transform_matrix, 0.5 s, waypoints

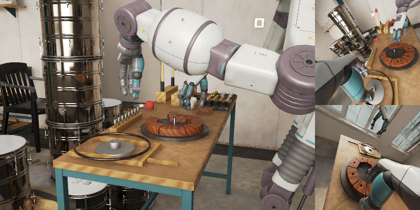R 411 -3 99, 1 0 -100, 52 85 0, 67, tips 21 14 153, 29 101 154, 6 102 154. L 520 401 215, 0 -1 -100, -64 76 0, 50, tips 21 -23 153, 29 -93 154, 6 -93 154. Camera 103 1283 390, 34 -91 -22, -94 -35 1
right matrix: -0.853 0.522 0.010 0.411 0.522 0.853 -0.003 -0.003 -0.010 0.003 -1.000 0.099; gripper: 0.067; thumb: 0.021 0.014 0.153; index: 0.029 0.101 0.154; middle: 0.006 0.102 0.154
left matrix: -0.764 -0.645 -0.001 0.520 -0.645 0.764 -0.006 0.401 0.005 -0.004 -1.000 0.215; gripper: 0.050; thumb: 0.021 -0.023 0.153; index: 0.029 -0.093 0.154; middle: 0.006 -0.093 0.154

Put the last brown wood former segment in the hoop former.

right matrix: -1.000 0.003 0.001 0.415 0.003 1.000 -0.002 -0.194 -0.001 -0.002 -1.000 0.102; thumb: 0.021 0.015 0.153; index: 0.030 0.102 0.154
left matrix: -0.764 -0.645 -0.001 0.520 -0.645 0.764 -0.005 0.401 0.004 -0.003 -1.000 0.215; thumb: 0.022 -0.023 0.153; index: 0.029 -0.092 0.154; middle: 0.005 -0.094 0.154
